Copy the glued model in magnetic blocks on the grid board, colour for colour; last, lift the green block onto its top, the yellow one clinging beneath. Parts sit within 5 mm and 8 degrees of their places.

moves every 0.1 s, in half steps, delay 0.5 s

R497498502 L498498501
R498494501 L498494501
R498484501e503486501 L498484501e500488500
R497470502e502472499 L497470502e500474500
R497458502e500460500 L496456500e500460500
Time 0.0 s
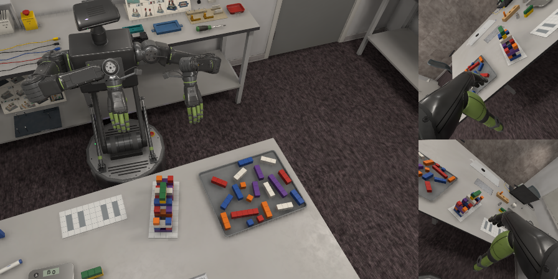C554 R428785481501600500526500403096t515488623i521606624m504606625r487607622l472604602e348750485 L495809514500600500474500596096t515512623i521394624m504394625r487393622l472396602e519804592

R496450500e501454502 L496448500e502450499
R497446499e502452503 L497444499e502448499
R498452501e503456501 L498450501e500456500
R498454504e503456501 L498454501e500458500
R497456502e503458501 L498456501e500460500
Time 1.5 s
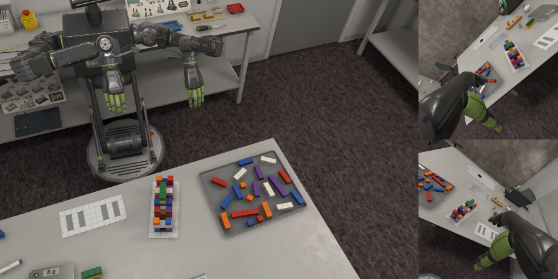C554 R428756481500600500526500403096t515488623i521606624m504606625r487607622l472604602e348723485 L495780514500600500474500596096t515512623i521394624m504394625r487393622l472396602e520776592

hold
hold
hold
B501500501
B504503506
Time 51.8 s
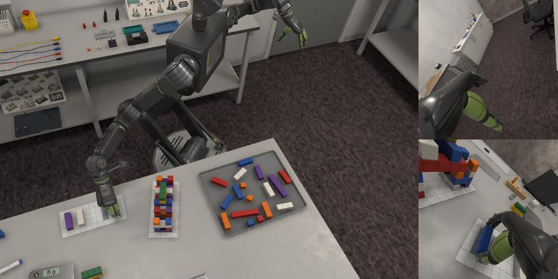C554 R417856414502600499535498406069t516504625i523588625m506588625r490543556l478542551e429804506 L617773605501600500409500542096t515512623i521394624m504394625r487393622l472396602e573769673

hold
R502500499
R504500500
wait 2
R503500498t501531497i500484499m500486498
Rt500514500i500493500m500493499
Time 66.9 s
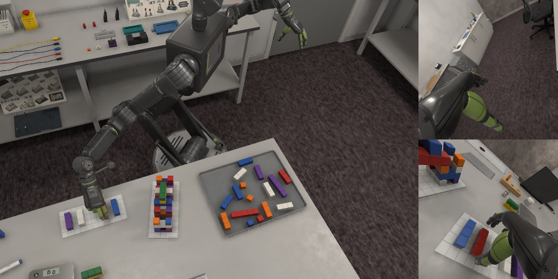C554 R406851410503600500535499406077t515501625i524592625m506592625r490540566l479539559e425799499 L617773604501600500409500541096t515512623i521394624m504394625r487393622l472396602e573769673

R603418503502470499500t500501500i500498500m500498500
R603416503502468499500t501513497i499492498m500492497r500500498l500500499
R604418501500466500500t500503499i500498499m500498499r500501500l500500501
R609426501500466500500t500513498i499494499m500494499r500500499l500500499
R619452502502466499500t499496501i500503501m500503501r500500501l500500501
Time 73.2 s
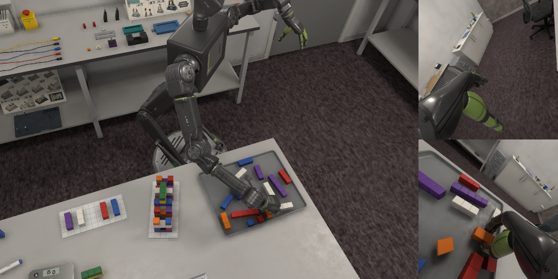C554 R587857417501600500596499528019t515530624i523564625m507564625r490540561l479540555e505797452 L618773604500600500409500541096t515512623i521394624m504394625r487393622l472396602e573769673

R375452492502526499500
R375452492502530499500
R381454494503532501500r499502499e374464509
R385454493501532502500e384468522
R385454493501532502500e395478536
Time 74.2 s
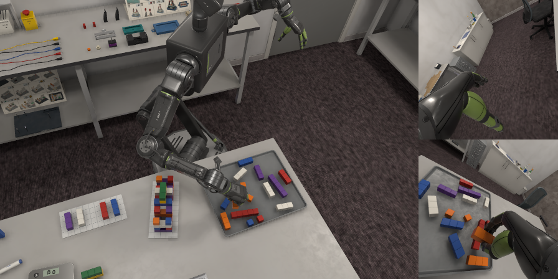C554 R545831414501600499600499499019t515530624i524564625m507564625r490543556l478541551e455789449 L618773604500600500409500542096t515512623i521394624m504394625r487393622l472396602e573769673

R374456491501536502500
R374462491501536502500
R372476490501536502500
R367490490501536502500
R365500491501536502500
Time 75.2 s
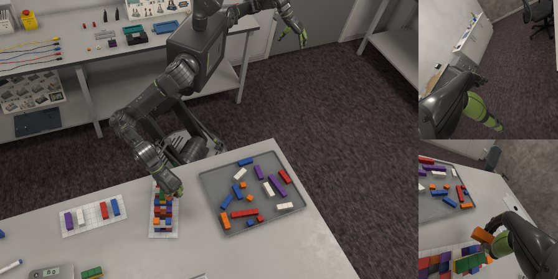C554 R479809411501600499580499439019t515530624i524564625m507564625r490543556l478541551e424792483 L617773604500600500409500542096t515512623i521394624m504394625r487393622l472396602e573769673

R400580494501532502500
R403584494498528501500
R407584494498522501500
R414576494499514503500
R439562496499508503500
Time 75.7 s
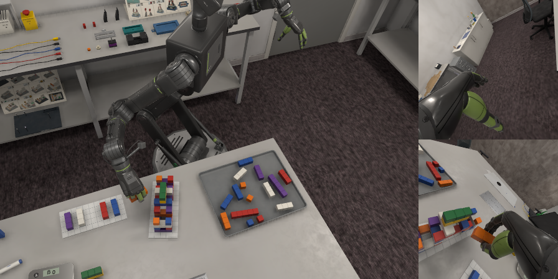C554 R445817409501600499556499417019t515530624i524564625m507564625r490543556l478541551e421794497 L617773605501600500409500542096t515512623i521394624m504394625r487393622l472396602e573769673

R463548497
R485528498
hold
hold
R503498501
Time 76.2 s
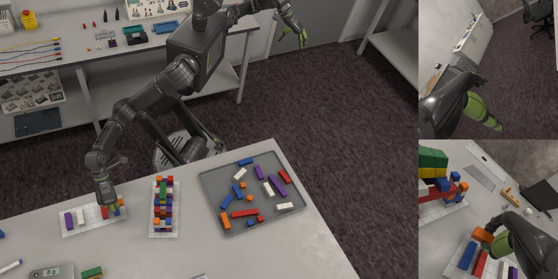C554 R419838407501600499536499407019t516530624i524564625m507564625r490543556l478541551e424798501 L617773605501600500409500542096t515512623i521394624m504394625r487393622l472396602e573769673

hold
hold
R504498500
hold
hold
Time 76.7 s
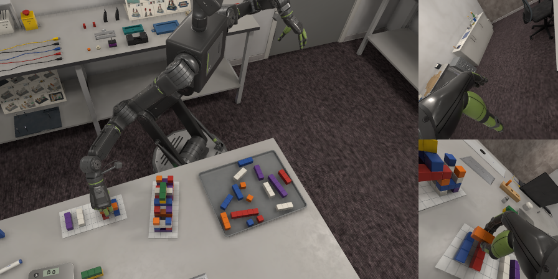C554 R413845407500600499535499406019t516530624i524564625m507564625r490543556l478541551e425799500 L617773604501600500409500541096t515512623i521394624m504394625r487393622l472396602e573769673

hold
R502516499501500497500
R502532499
R503532498
R502524499
R502516499500500500500
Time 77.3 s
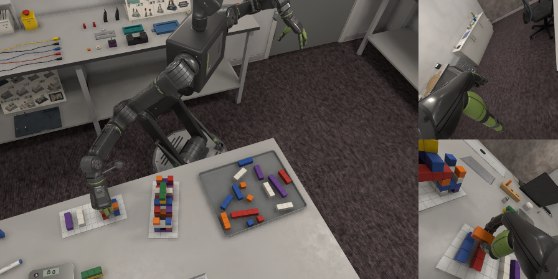C554 R414845407500600499535499406019t516530624i524564625m507564625r490543556l478541551e425799500 L617773605501600500409500542096t515512623i521394624m504394625r487393622l472396602e573769673

R503508501
hold
hold
hold
Rt502515496i499492498m499493498
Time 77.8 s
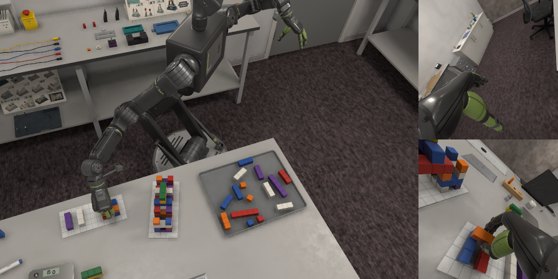C554 R414852407502600499535499406019t516530624i524564625m507564625r490543556l478541551e427801499 L617773604501600500409500542096t515512623i521394624m504394625r487393622l472396602e573769673

Rt499500500i500499500m500499500
Rt500498500i500502500m500502500
Rt500497500i500504500m500504500
R502500499t500495500i500506500m500506500r500499502l500499501
Rt500495500r501497503l501497503
Rt500497500r500499505l501498505
Rr500499503
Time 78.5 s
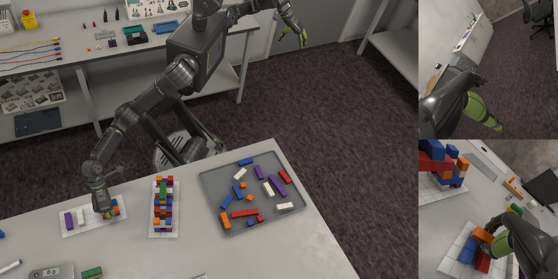C554 R414853407502600499535499406021t515529624i524564626m507565625r490543556l478541551e427801499 L617773605501600500409500542096t515512623i521394624m504394625r487393622l472396602e573769673

R502492499r500501504l500500502
R500480500r500500504l500500502
R500466500
R500458500l501500502
R503466501r500500502
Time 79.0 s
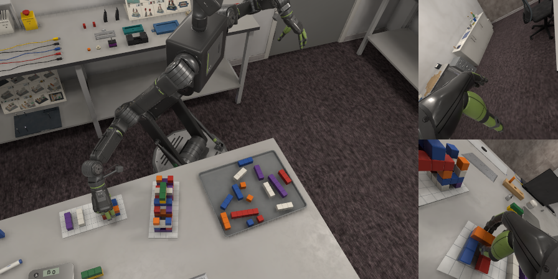C554 R414853407502600499535499406033t515523624i524571626m507571625r490541559l479539554e427801499 L617773605501600500409500542096t515512623i521394624m504394625r487393622l472396602e573769673

R503482501r500499501l500500502
Rr500499501
Rl500500501
hold
R509488499500498500500t500488500i500512500m499512500
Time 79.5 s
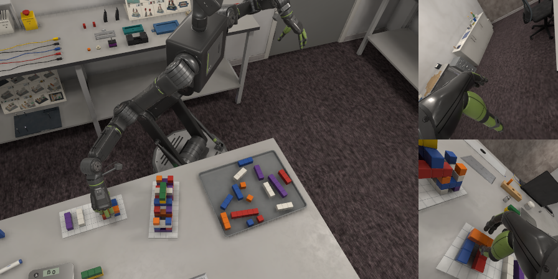C554 R414847407502600499535499406034t515522624i524571626m507571625r490541564l479539558e425800500 L617773605501600500409500541096t515512623i521394624m504394625r487393622l472396602e573769673

R520468502t500476500i500524500m499524500
R544446506500490500500t500478500i500522500m500522500
R572430510500476500500
R590418513500460500500
R600412514502446499500
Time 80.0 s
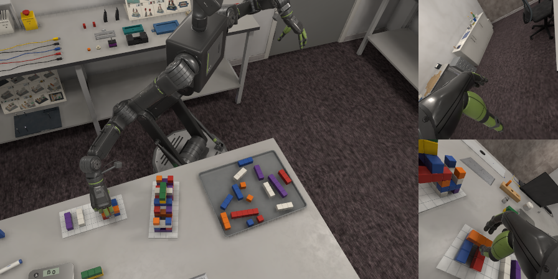C554 R414845407502600499535499406035t515522624i524572626m507572625r490540566l478539559e425799500 L617773605501600500409501541096t515512623i521394624m504394625r487393622l472396602e573769673

R602410513502436499500
R604412513500434500500e496478444
R613432515500434500500e515498437
R624462515502432499500e521504435
R634486516502432499500
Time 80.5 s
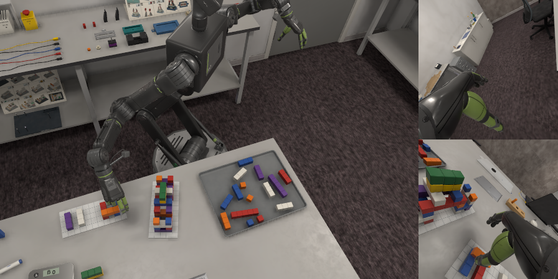C554 R430828409501600499555498416083t515498624i524596626m507596626r490540566l479539559e422796501 L617773605501600500409500541096t515512623i521394624m504394625r487393622l472396602e573769673

R638496518500432500500
R636502519500434500500
R634508519502434499500
R630524516501434497500
R625546517501434497500
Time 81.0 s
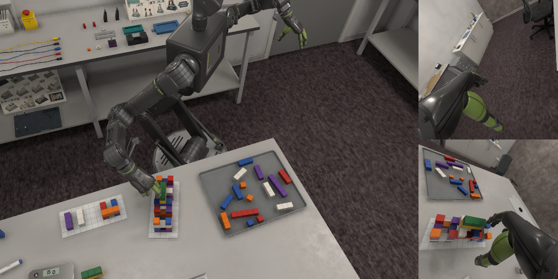C554 R460812413501600500593499463083t515498624i524596626m507596626r490540566l479539559e422792488 L617773605501600500409501541096t515512623i521394624m504394625r487393622l472396602e573769673

R616562517501434497500
R608568516499438498500
R600566514498442497500
R590562513500448496500
R582560511501452497500
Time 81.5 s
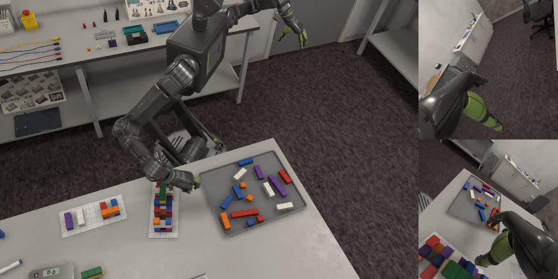C554 R496815418500600500597500524083t515498624i524596626m507596626r490540566l479539559e431789469 L618773604501600500409500541096t515512623i521394624m504394625r487393622l472396602e573769673

R582562511499458498500
R589566511498468497500
R580562512498480497500
R555550509499490498500
R526530505
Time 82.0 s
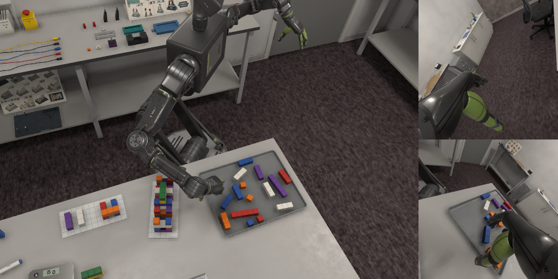C554 R523833422500600500571500571083t515498624i524596626m507596626r490540566l479539559e449785450 L618773604501600500409500541096t515512623i521394624m504394625r487393622l472396602e573769673

hold
R498500501
hold
hold
hold
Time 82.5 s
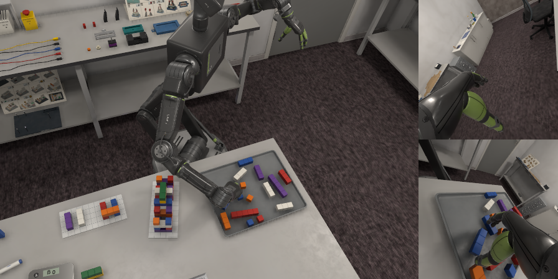C554 R542849425500600500554500584083t515498624i524596626m507596626r490540566l479539559e472793446 L618773604500600500409500542096t515512623i521394624m504394625r487393622l472396602e573769673

hold
R497496499
hold
R496498500
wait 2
R498516501
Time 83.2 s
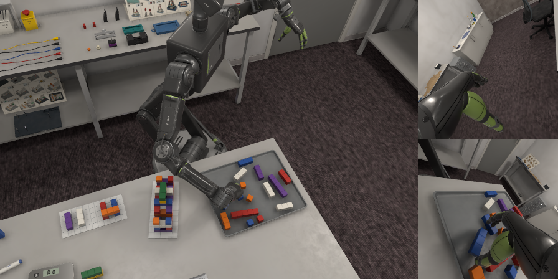C554 R542850425501600500554500584083t515498624i524596626m507596626r490540566l479539559e473794447 L618773604500600500409500541096t515512623i521394624m504394625r487393622l472396602e573769673

R498536501497500499500
R499538503
R498530501
R500514500
hold
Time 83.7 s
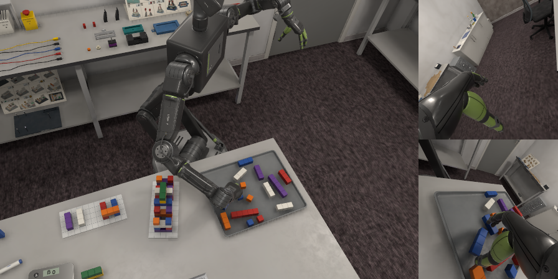C554 R542850425501600500554500584083t515498624i524596626m507596626r490540566l479539559e473794447 L618773604500600500409500541096t515512623i521394624m504394625r487393622l472396602e573769673

R498498501
hold
hold
hold
Rt500506500i500497500m500496500
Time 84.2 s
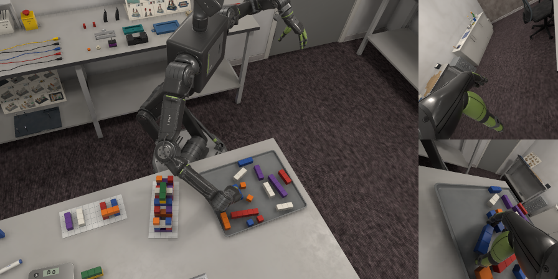C554 R542858425501600499554501584083t515498624i524596626m507596626r490540566l479539559e475796448 L618773604500600500409500541096t515512623i521394624m504394625r487393622l472396602e573769673

hold
Rt500506500i500497500m500495500
Rt500505500i500497500m500495500
Rt500505500i500497500m500495500
Rt499500500i500497500m500501500
Rt500508500i500499500m500497499
Rt501521499i499493500m500491499r500500498l500501498
Rt502532496i499487500m499485498r500500497l501500497
Rt502533496i499484500m499483498r500500497l501501497
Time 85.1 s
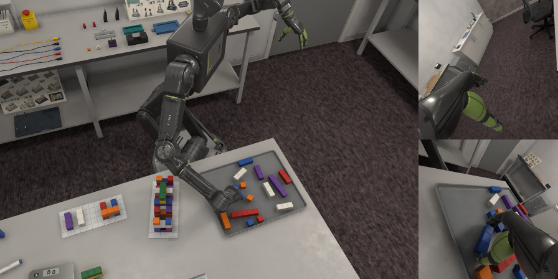C554 R541858425501600499554501584073t515504624i524592626m507591626r490540566l479539559e475796448 L618773604500600500409500541096t515512623i521394624m504394625r487393622l472396602e573769673

R498492501t502534495i499482500m500481497r500500497l501501497
R498480501r500500497
R498466501i499483500r500500497l500500498
R498456501r500500497l500500498
R488446500500504500500
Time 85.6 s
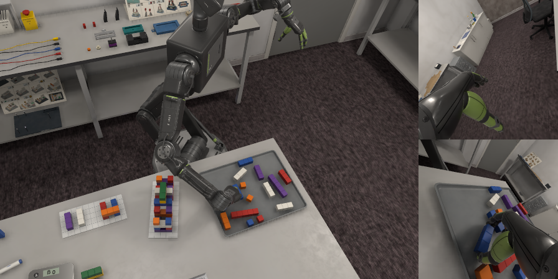C554 R541858425501600499554501584070t515507624i524591625m506591625r490540564l479539558e475796448 L618773604500600500409500541096t515512623i521394624m504394625r487393622l472396602e573769673

R471436499501508502500r500501497l500501498
R449432494501518502500
R429436492502530499500
R420440493502538499500r499501499l500501499
R423442493500546500500
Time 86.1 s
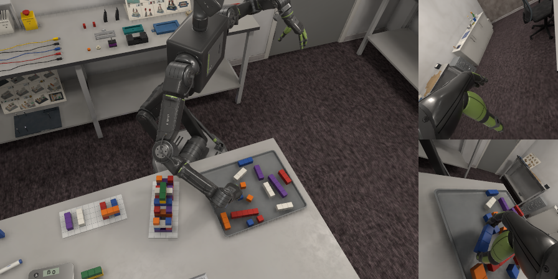C554 R541850425501600498555501584069t515506624i524590626m507590625r490540559l479540553e473794447 L618773604500600500409500541096t515512623i521394624m504394625r487393622l472396602e573769673

R426442491500554500500e415498552
R424442491501562502500m499482498r500502499
R415438489501570502500
R408434488501576502500
R407434489501578502500
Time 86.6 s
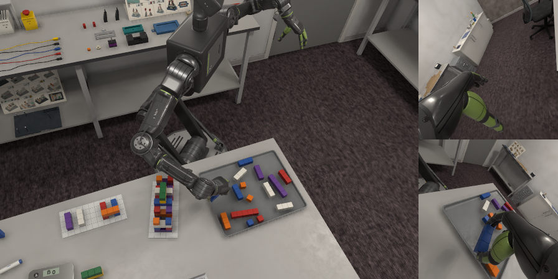C554 R525834423501600499573500568069t515506624i524590626m507590625r490542556l478542551e453784447 L618773604500600500409500542096t515512623i521394624m504394625r487393622l472396602e573769673

R406440488501578502500
R400454486501578502500
R396472487501578502500
R391488487501578502500
R388498487501576502500
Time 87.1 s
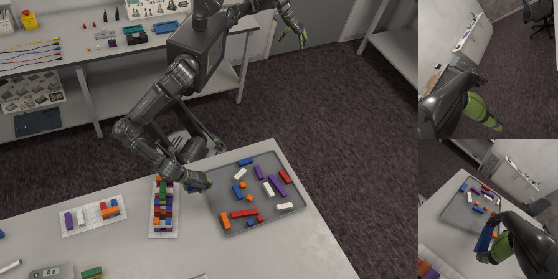C554 R503817420501600499599499512069t515506624i524590626m506590625r490543556l478542551e432787466 L618773604500600500409500542096t515512623i521394624m504394625r487393622l472396602e573769673

R387502485500576500500
R389506484500578500500
R390514486501578502500
R393526486501576502500
R396536487501576502500
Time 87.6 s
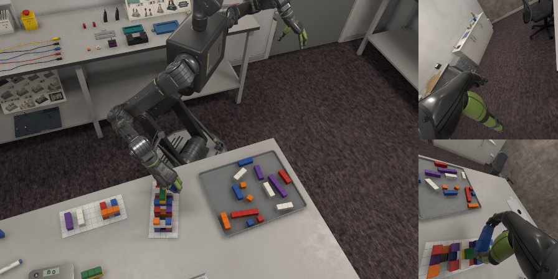C554 R475808417501600499582499443069t515506624i524590626m506590625r490543556l478542551e422791487 L617773604501600500409500542096t515512623i521394624m504394625r487393622l472396602e573769673

R397544486501578502500
R397546486501578502500
R397548486501576502500
R399548485499576503500
R398548487499578503500
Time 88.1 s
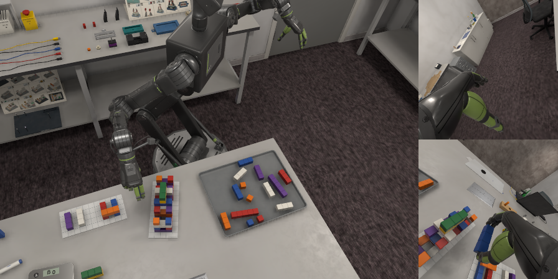C554 R448811414501600499532499405069t515506624i524590626m506590625r490543556l478542551e421794502 L617773605501600500409500541096t515512623i521394624m504394625r487393622l472396602e573769673

R400546486501578502500
R397548486501576502500
R392550484501572502500
R389552484501564502500
R392550484501548502500
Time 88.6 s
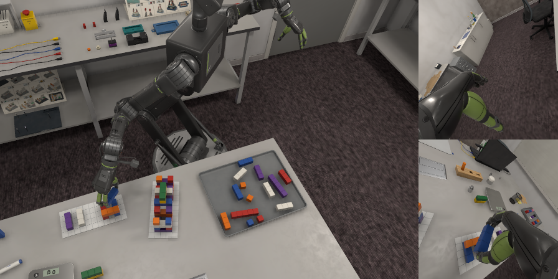C554 R416823410501600499455499411069t515506624i524590626m506590625r490543556l478542551e425800505 L617773605501600500409501541096t515512623i521394624m504394625r487393622l472396602e573769673

R408548488501530502500
R436542492501514502500
R465532496
R488518500
hold
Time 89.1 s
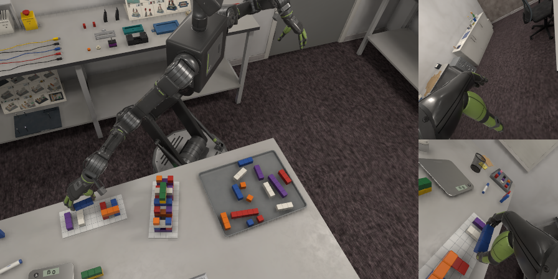C554 R390834407501600498412500452069t515506624i524590626m506590625r490543556l478542551e429802493 L617773605501600500409500542096t515512623i521394624m504394625r487393622l472396602e573769673

hold
hold
hold
hold
R504498500
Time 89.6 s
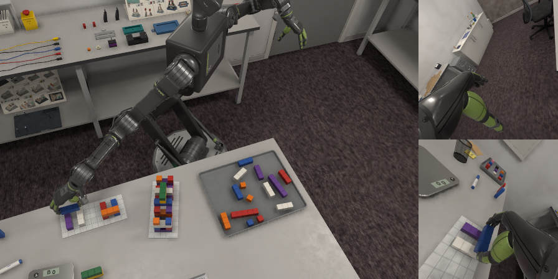C554 R374844405501600499407500464069t515506624i524590626m506590625r490543556l478542551e429798485 L617773604501600500409500542096t515512623i521394624m504394625r487393622l472396602e573769673

hold
R504498500
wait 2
R503512501498498501500
R503526501t501534495
R503530501
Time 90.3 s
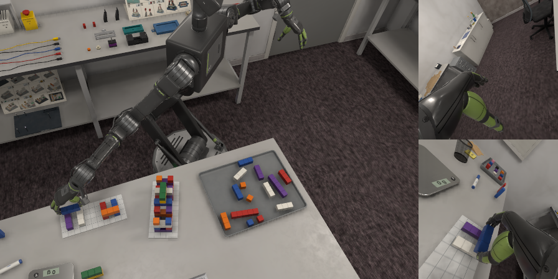C554 R375844405501600499407500464069t515506624i524590626m506590625r490543556l478542551e429799485 L617773604501600500409500542096t515512623i521394624m504394625r487393622l472396602e573769673

R503524501
R502514499
R501508502
R502500499
hold
hold
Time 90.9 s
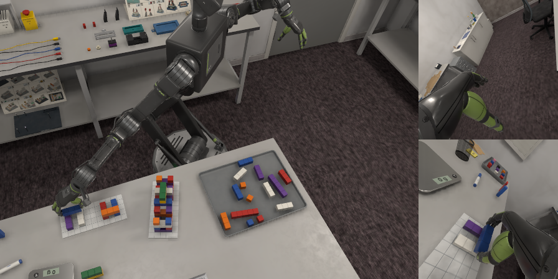C554 R375849405501600498407500464069t515506625i524590626m506590625r490543556l478542551e430800485 L617773605501600500409500541096t515512623i521394624m504394625r487393622l472396602e573769673

Rt500518499i500492500m500491499
Rt500499500i500499500m500499500
Rt500498500i500502500m500502500
Rt500497500i500504500m500504500
Rt500490500i500507501m500509500r500499502l500499501
Ri500508500r500496504l500500503
Rt501495500i500502500m500502500r500499505l500499503
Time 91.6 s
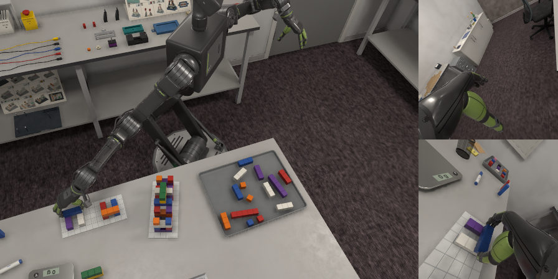C554 R375852405500600498407500463070t515506624i524591626m506591625r490543556l478542551e431800485 L617773604501600500409500541096t515512623i521394624m504394625r487393622l472396602e573769673

Ri500499499r500499503l501498506
Rt500502500r500501504
Rl500500503
R503492501r500501503l500500502
R503480501r500500502
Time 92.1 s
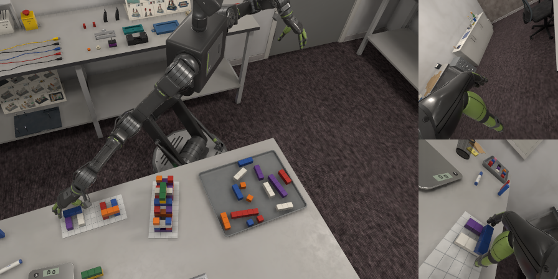C554 R375852405500600498407500463091t514494624i524599626m506599625r490541559l478541553e431800485 L617773604501600500409500542096t515512623i521394624m504394625r487393622l472396602e573769673

R502466499
R502456499r500499501
R517450501r500499501
R542452507500498500500
R571452513500494500500
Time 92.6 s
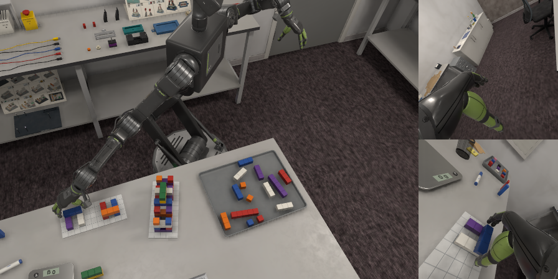C554 R375851405500600498407500464087t515496625i524598625m506598625r490542564l478540558e431800485 L617773604501600500409500541096t515512623i521394624m504394625r487393622l472396602e573769673

R600454518500490500500e508522540
R619454521502484499500
R623454520502478499500
R623454520502474499500
R623456520502470499500
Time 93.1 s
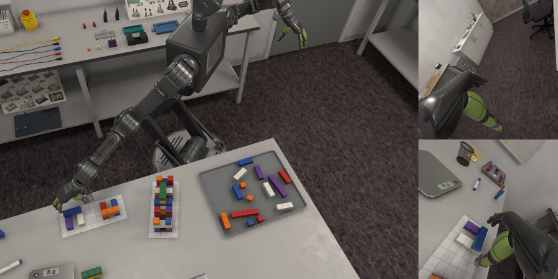C554 R380839406500600498407499463087t515496624i524598625m506598625r490540566l478539559e430800487 L617773604501600500409500542096t515512623i521394624m504394625r487393622l472396602e573769673

R625456519502470496500
R625454519502470496500e503504501
R623454520502468499500
R623456520502468499500
R625462519502470499500
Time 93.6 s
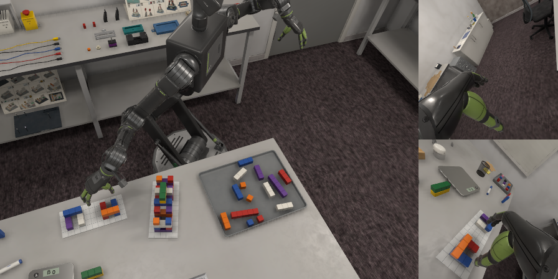C554 R407828411499600498414498449087t515496624i524598625m506598625r490540566l478539559e433806497 L617773605501600500409500541096t515512623i521394624m504394625r487393622l472396602e573769673

R626470518502470499500
R628482520502468499500e516502462
R629492519502468499500e519502458
R630496521502468499500e508488448
R630498521502470499500e485456430
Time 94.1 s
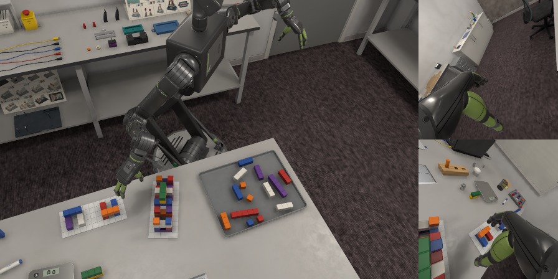C554 R440816417500600498432499427087t515496624i524598625m506598625r490540566l478539559e435808497 L617773605501600500409500541096t515512623i521394624m504394625r487393622l472396602e573769673

R629506522502470499500e487448419
R626516521502470499500e517468424
R625528519502468499500e543492436
R625536519502468499500e554500443
R625542519501470497500e561506451
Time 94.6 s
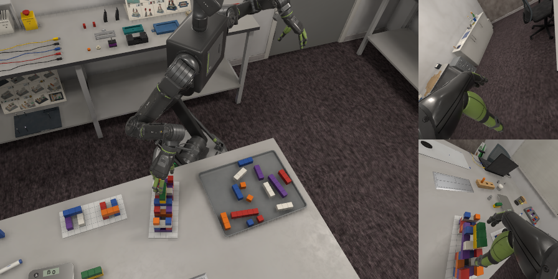C554 R477811423500600498457498410087t515496624i524598625m506598625r490540566l478539559e438808486 L618773605501600500409500541096t515512623i521394624m504394625r487393622l472396602e573769673

R623544520501470497500
R623546520501468497500
R623546520502468499500
R623546520502468499500
R623546520501468497500
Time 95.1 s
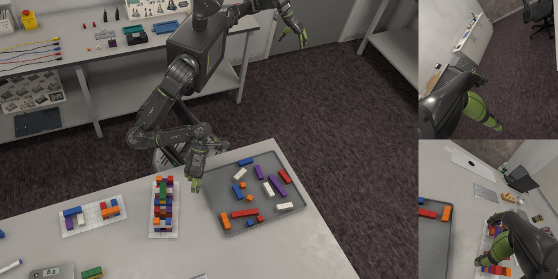C554 R511818429500600499484499401087t515496624i524598625m506598625r490540566l478539559e444801467 L618773604500600500409500542096t515512623i521394624m504394625r487393622l472396602e573769673

R621546522501470497500
R621544522499470498500
R621544522499472498500
R620544520499476498500
R616544520501482497500e591506519
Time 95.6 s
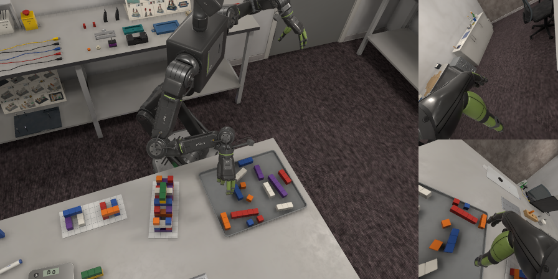C554 R543830434500600500512500401087t515496624i524598625m506598625r490540566l478539559e465805459 L618773604500600500409500541096t515512623i521394624m504394625r487393622l472396602e573769673

R608544518501488497500e588502521
R586540513
R555534509
R526524505
hold
